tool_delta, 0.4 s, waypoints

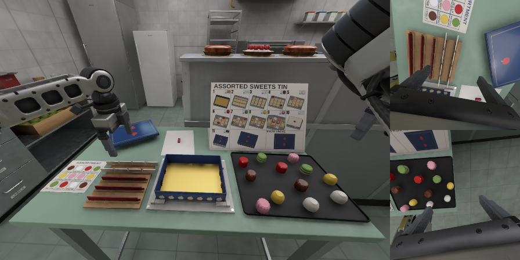R 488 205 304, 0 100 0, 99 0 10, 110. L -256 293 387, 1 100 4, 4 -4 100, 110. Base. Camera 1275, 0 54 84, 100 0 0

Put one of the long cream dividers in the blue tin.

R500500500 L503495501504501498500 B500500500
